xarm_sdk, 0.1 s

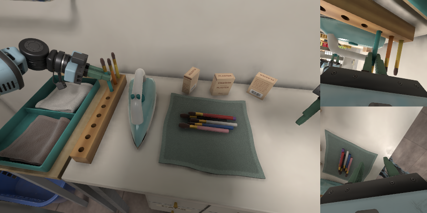R 420 -285 1011, 0 0 -100, -79 -62 0, 56. L 616 268 938, 26 -84 -47, 96 29 0, 11. Base. Head 9 49. Camera 201 12 1282, 65 10 -75, 15 -99 0
right.set_servo_cartesian([420.2, -285.3, 1011.1, -179.9, 0.1, -51.7])
right.set_gripper_position(434)
left.set_servo_cartesian([616.1, 268.1, 938.1, 179.5, 62.0, 106.5])
left.set_gripper_position(83)
base.move(0.0, 0.0, 0.0)
head.move(8.7, 48.6)

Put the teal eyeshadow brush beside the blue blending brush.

left.set_servo_cartesian([616.1, 268.1, 957.1, 179.5, 62.1, 106.4])
left.set_gripper_position(50)
head.move(8.9, 48.6)
